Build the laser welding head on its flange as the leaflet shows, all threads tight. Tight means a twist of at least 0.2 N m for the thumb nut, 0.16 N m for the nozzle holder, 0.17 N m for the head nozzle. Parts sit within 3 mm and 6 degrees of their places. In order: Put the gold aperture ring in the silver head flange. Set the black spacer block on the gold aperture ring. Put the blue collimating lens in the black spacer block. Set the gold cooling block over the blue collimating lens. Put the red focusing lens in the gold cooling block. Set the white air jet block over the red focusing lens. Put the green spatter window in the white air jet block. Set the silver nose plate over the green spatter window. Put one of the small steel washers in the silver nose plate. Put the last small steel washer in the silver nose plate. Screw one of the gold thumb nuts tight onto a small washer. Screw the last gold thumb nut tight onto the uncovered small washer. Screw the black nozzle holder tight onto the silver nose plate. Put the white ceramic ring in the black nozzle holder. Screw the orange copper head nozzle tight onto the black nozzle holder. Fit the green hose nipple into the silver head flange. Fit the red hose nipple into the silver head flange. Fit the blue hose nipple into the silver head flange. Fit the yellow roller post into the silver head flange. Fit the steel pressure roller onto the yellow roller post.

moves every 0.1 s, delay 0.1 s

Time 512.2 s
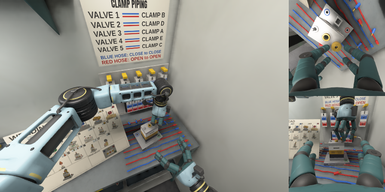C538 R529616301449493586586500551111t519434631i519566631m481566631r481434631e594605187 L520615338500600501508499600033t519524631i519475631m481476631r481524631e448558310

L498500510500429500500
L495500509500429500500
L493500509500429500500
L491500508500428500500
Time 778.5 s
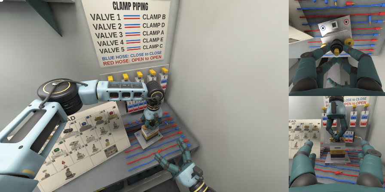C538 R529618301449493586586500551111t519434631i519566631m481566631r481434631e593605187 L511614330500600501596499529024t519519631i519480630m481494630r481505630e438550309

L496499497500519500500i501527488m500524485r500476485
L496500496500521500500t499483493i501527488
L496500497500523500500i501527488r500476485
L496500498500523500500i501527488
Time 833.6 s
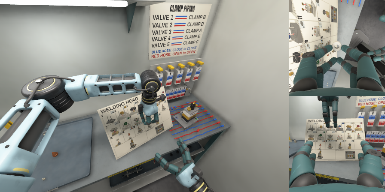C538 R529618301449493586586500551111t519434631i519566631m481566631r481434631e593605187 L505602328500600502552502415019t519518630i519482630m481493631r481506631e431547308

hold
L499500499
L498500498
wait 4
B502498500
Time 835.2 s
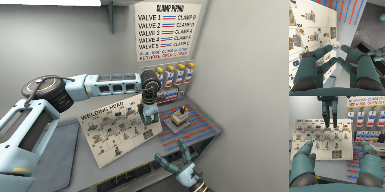C538 R529618301449493586586500551111t519434631i519566631m481566631r481434631e593606188 L505602328499600502552502415019t519518630i519482630m481493631r481506631e432547308

B540445498
B540446498
L499499498 B538449499
B535453499
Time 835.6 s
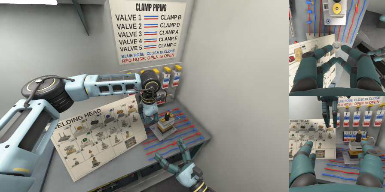C538 R529618301449493586586500551111t519434631i519566631m481566631r481434631e595605189 L504602328499600502552502415019t519518630i519482630m481493631r481506631e434547310

B530458499
B526465499
B520474499
B513483499
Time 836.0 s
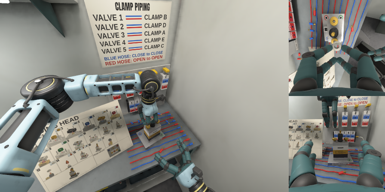C538 R528618300449493586586500551111t519434631i519566631m481566631r481434631e593605188 L504602328499600502552502415019t519518630i519482630m481493631r481506631e431547309

B506492499
hold
hold
hold
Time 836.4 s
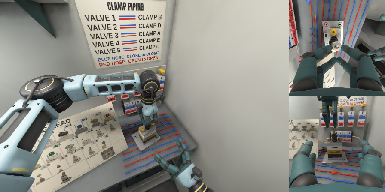C538 R529618300449493586586500551111t519434631i519566631m481566631r481434631e593605187 L504601328499600502552502415019t519518630i519482630m481493631r481506631e431547308

hold
hold
hold
hold
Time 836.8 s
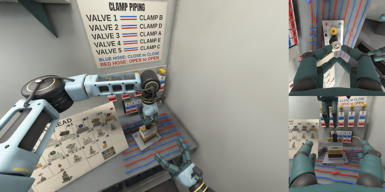C538 R529618301449493586586500551111t519434631i519566631m481566631r481434631e593605187 L504602328499600502552502415019t519518630i519482630m481493631r481506631e431547308

hold
hold
L498500500
L498501500
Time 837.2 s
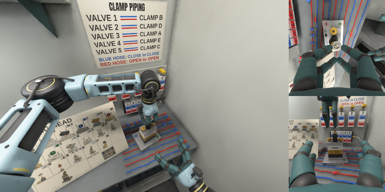C538 R529618301449493586586500551111t519434631i519566631m481566631r481434631e593605188 L504602328499600502552502415019t519518630i519482630m481493631r481506631e431547308

L496502501
L496502501
L495502502500500499500
L494502502
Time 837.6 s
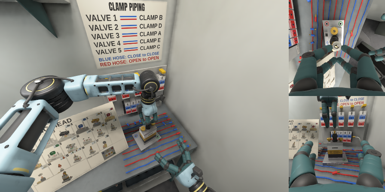C538 R529618301449493586586500551111t519434631i519566631m481566631r481434631e593605187 L503602329499600502552502415019t519518630i519482630m481493631r481506631e430547308

L493503502
L494503502
L495504502
L497504501
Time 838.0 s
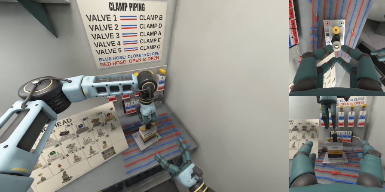C538 R529618301449493586586500551111t519434631i519566631m481566631r481434631e593605187 L502603329500600502552502415019t519518630i519482630m481493631r481506631e429548308

L498504500
L499504499
hold
hold
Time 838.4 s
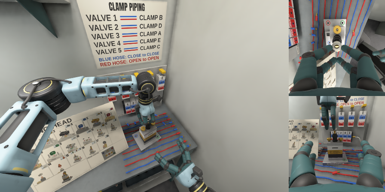C538 R529618301449493586586500551111t519434631i519566631m481566631r481434631e593605187 L501605330500600502552502415019t519518630i519482630m481493631r481506631e428549308

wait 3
L500500500
hold
hold
L500501499
hold
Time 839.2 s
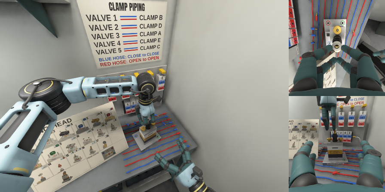C538 R529618301449493586586500551111t519434631i519566631m481566631r481434631e593605187 L501605330500600502552502415019t519518630i519482630m481493631r481506631e429549308

hold
L499501499
L499501499
L499502499
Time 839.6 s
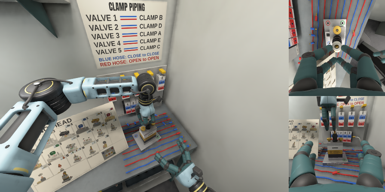C538 R529618301449493586586500551111t519434631i519566631m481566631r481434631e593605187 L501606330500600502552502415019t519518630i519482630m481493631r481506631e429549308

hold
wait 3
L500500499
L500501498
L500502498
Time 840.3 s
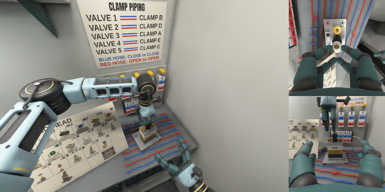C538 R529618301449493586586500551111t519434631i519566631m481566631r481434631e593605187 L501606330500600502552502415019t519518630i519482630m481493631r481506631e429549308

L499503498
L499504499
L499504500
L499504500
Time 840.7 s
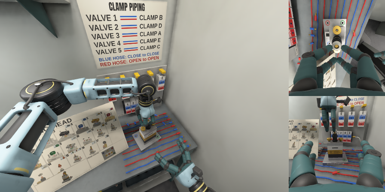C538 R529618301449493586586500551111t519434631i519566631m481566631r481434631e593605187 L501607330500600502552502415019t519518630i519482630m481493631r481506631e429550308

L500504500
L500503499
L500503499
hold
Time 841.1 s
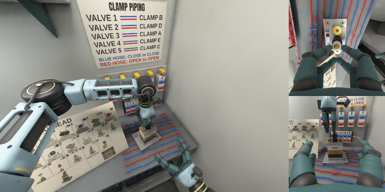C538 R529618301449493586586500551111t519434631i519566631m481566631r481434631e593605187 L501609330500600502552502415019t519518630i519482630m481493631r481506631e429550308

L500502499
hold
L499502499
hold
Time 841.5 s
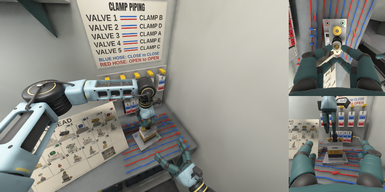C538 R529618301449493586586500551111t519434631i519566631m481566631r481434631e593605187 L502609330500600502552502415019t519518630i519482630m481493631r481506631e429551308

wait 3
Lt500498500i500503499m500503499r500497499
Lt500499500i500501500m500501500r500499500
Lt500501500i500499500m500499500r500501500
Lt500503500i500497500m500497500r500503500
Lt500505500i500495500m500495500r500505500
Lt500510500i500490500m500483500r500517500
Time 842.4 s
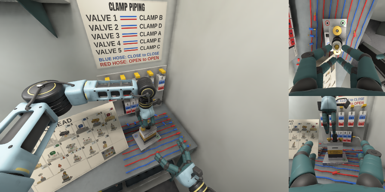C538 R529618301449493586586500551111t519434631i519566631m481566631r481434631e593605187 L501610330500600502552502415025t519521631i519480631m481491631r481509631e429551308

Lt500506500i500494500r500516500
Lt500502500i500498500r500513500
Lm500494500
hold
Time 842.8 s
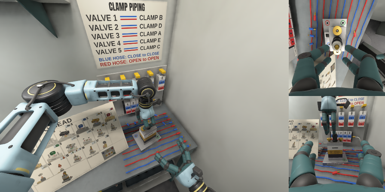C538 R529618301449493586586500551111t519434631i519566631m481566631r481434631e593605187 L501610330500600502552502415035t519526631i519475631m481475631r481525631e429551308

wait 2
L499498499
L499495499
L499490499
L499484499
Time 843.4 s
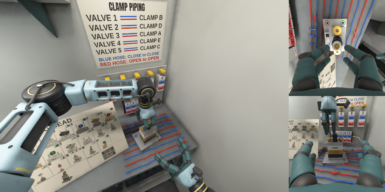C538 R529618301449493586586500551111t519434631i519566631m481566631r481434631e593605187 L501609330500600502552502415035t519525631i519475631m481475631r481525631e428550308

L499479499500499500500
L498478498500496500500
L497480497500491500500i500499500
L496485495499485500500
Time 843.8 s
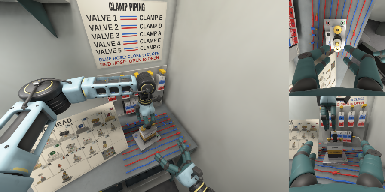C538 R529618301449493586586500551111t519434631i519566631m481566631r481434631e593605187 L501603330500600502554502416035t519525631i519475631m481475631r481525631e428548308

L495490494499481499500
L495494493499478499500
L495496493500477499500t500501500m500499500r500501500
L495497492500476500500
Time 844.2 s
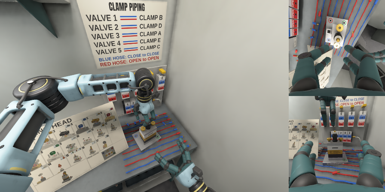C538 R529618301449493586586500551111t519434631i519566631m481566631r481434631e593605187 L500600328500600501570500428035t519525631i519474631m481475631r481525631e426547307

L495498492500476500500
L494498492499476500500
L494498492499476500500m500499500
L493497492499476500500
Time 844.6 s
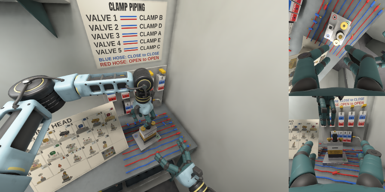C538 R529618301449493586586500551111t519434631i519566631m481566631r481434631e593605188 L498599326500600501586500449036t519526631i519474631m481474631r481526631e424546307

L494497492500476500500
L494497492500476500500e494494497
L494497492500476500500i500499500r500501500
L494497492500477500500
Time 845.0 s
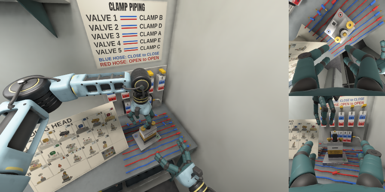C538 R529618301449493586586500551111t519434631i519566631m481566631r481434631e593605187 L497599324500600501596500473036t519526631i519474631m481473631r481526631e423545306

L495497492500477500500
L494497493500477500500
L494496493500476500500t500501500m500499500
L493496493500476500500
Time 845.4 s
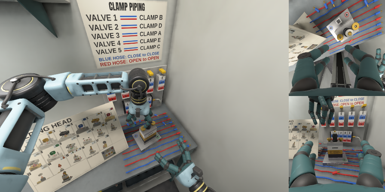C538 R529618301449493586586500551111t519434631i519566631m481566631r481434631e593605187 L495598322500600501600500501037t519527631i519473631m481473631r481527631e421544305

L494496492500476500500
L494497492500476500500
L494497493500476500500i500499500r500501500
L494497493500476500500
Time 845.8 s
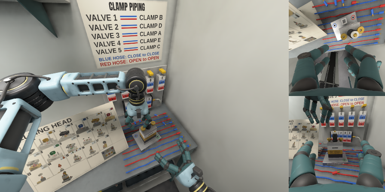C538 R529618301449493586586500551111t519434631i519566631m481566631r481434631e593605188 L494597320500600501597500524038t519527631i519473631m481473631r481527631e419543304

L494497493500476500500
L494497493500477500500
L494497493500477500500t500501500m500499500
L494497492500476500500
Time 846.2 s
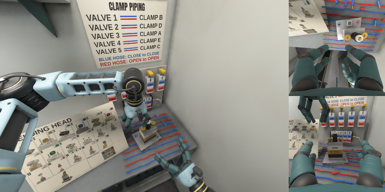C538 R529618301449493586586500551111t519434631i519566631m481566631r481434631e593605188 L492596318500600501586499551039t519527631i519472631m481473631r481528631e417542303

L495497492500476500500
L495497492500476500500e495494496
L495497492500476500500i500499500r500501500
L494497492500476500500
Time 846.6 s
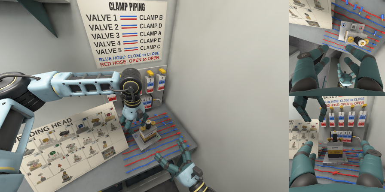C538 R529618301449493586586500551111t519434631i519566631m481566631r481434631e593605188 L490595316500600502570499571040t519528631i519472631m481472631r481528631e415541302

L494497492500477500500
L494497493500477500500
L494497493500478500500t500501500m500499500
L495497494500480500500
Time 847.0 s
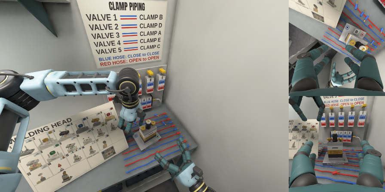C538 R529618301449493586586500551111t519434631i519566631m481566631r481434631e593605188 L489594314500600502553499585040t519528631i519472631m481472631r481528631e413540301

L496497494500483500500
L497498495500487500500
L498499496500490500500
hold
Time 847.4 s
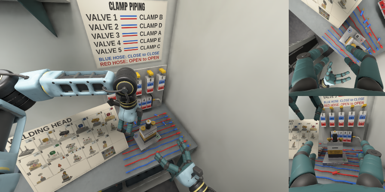C538 R529618301449493586586500551111t519434631i519566631m481566631r481434631e593605188 L487593313499600502535499594041t519529631i519472631m481471631r481528631e412539300

L499499499
hold
hold
B498502500
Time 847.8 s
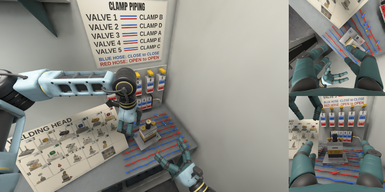C538 R529618301449493586586500551111t519434631i519566631m481566631r481434631e593605188 L487593313499600501533499594041t519529631i519472631m481471631r481528631e412539300

B494508500
B487518499
B479527499
B473535499
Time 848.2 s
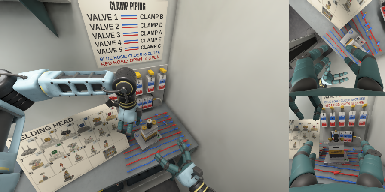C538 R528618300449493586586501551111t519434631i519566631m481566631r481434631e591605186 L486593312499600501533499594041t519529631i519472631m481471631r481528631e409539298

B468542499
B464548499
B461552499
B459553499
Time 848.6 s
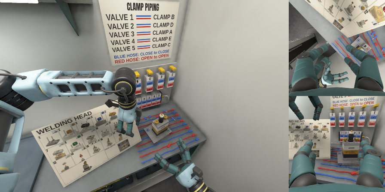C538 R529618301449493586586500551111t519434631i519566631m481566631r481434631e593605187 L487593313499600502533499594041t519529631i519472631m481471631r481528631e411539300

B459553499
B461551499
B464548499
B467543499
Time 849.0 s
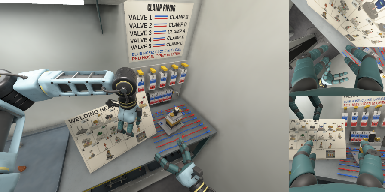C538 R529618301449493586586500551111t519434631i519566631m481566631r481434631e591605187 L487593313500600502533499594041t519529631i519472631m481471631r481528631e410539299

B472537499
B478529499
B485520499
B492510500
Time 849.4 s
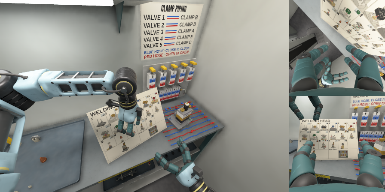C538 R530618301449493586586500551111t519434631i519566631m481566631r481434631e595605188 L488593313500600502533498594041t519529631i519472631m481471631r481528631e413539301

hold
hold
hold
hold
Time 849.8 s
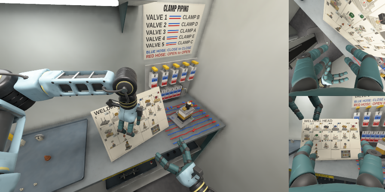C538 R529618301449493586586500551111t519434631i519566631m481566631r481434631e593605187 L487593313499600501533499594041t519529631i519472631m481471631r481528631e411539300

hold
L493498497500498500500
L490498497500496500500
L482498496500492500500
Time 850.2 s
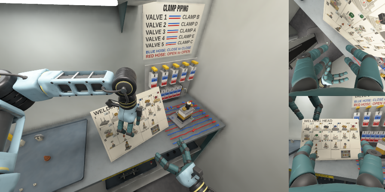C538 R529618301449493586586500551111t519434631i519566631m481566631r481434631e593605188 L486593313499600501531499595041t519529631i519472631m481471631r481528631e411539299

L473497494500488500500i500501500m500502499r500498499
L464496491500484500500i500500501m500501500r500500499
L456495489500481500500r500501500
L452494487500479500500m500499500r500501500
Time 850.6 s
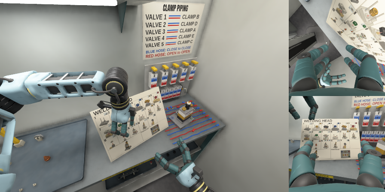C538 R529618301449493586586500551111t519434631i519566631m481566631r481434631e593605188 L476592311500600502517498599041t519529631i519472631m481472631r481528631e402540293

L450494486500478500500i500501499m500501500r500500501
L448494486500477500500t500499500i500500499m500500501
L448494486500477501500m500500501
L447496487499477501500m500499500
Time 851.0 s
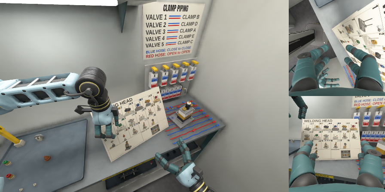C538 R529618301449493586586500551111t519434631i519566631m481566631r481434631e594605188 L460590307500600502493498600040t519528631i519472631m481472632r481528631e389545281

L447499488499477501500m500500499
L447505491499477501500
L448512494500476501500
L448516495500476501500
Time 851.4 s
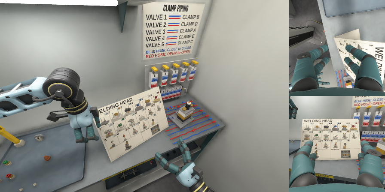C538 R529618301449493586586500551111t519434631i519566631m481566631r481434631e594605188 L446591305500600502472498596040t519528631i519472631m481472631r481528632e379551266

L448518496500477501500
L448518496500477501500
L448518496500477501500e493522453
Re499500500 L448518497500476501500
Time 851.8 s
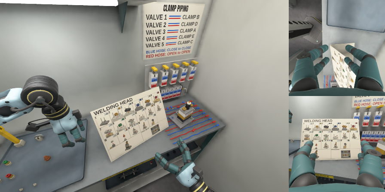C538 R529618301449493586586500551111t519434631i519566631m481566631r481434631e594606188 L430596304500600501449499586040t519528631i519472631m481472631r481528632e375558250

L449518498500476501500e499519460
L448517498500476501500
L447517498500477501500
L447516499500477501500
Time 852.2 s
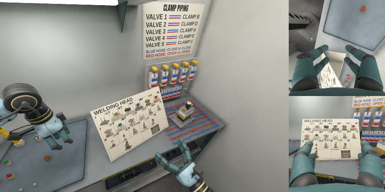C538 R529617301449493586586500551111t519434631i519566631m481566631r481434631e594605188 L412602303499600501426499568040t519528631i519472631m481472631r481528632e375563237

L448518500500477501500e504509475
L451521503500477501500
L454525506500476501500
L455529508500476501500
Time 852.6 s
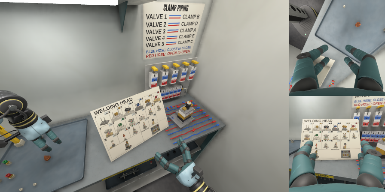C538 R529617301449493586586500551111t519434631i519566631m481566631r481434631e594605188 L398607304499600501414499550040t519528631i519472631m481472631r481528632e376565231

L456531509500476501500
L457531510501477501500e500502500
L458531510501477501500
L457532509501477501500
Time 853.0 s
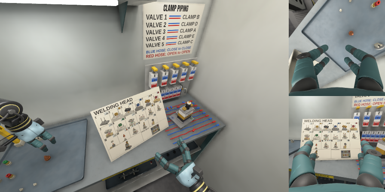C538 R529617301449493586586500551111t519434631i519566631m481566631r481434631e594605188 L384617307500600500404500527040t519528631i519472631m481472631r481528632e376565231

L457532509501477501500
L460533507500479501500
L466534506500482501500
L477533504501487501500e499501510
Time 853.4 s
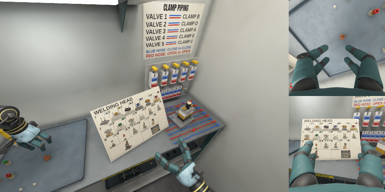C538 R529617301449493586586500551111t519434631i519566631m481566631r481434631e594605188 L370628310500600500400500501040t519528631i519472631m481472631r481528632e376564234

L487532502
L495526501
L499520500
L500513499500499501500
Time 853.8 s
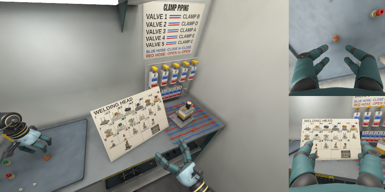C538 R529617301449493586586500551111t519434631i519566631m481566631r481434631e594605188 L367637310499600500400499495040t519528631i519472631m481472631r481528632e376564236

hold
hold
hold
hold
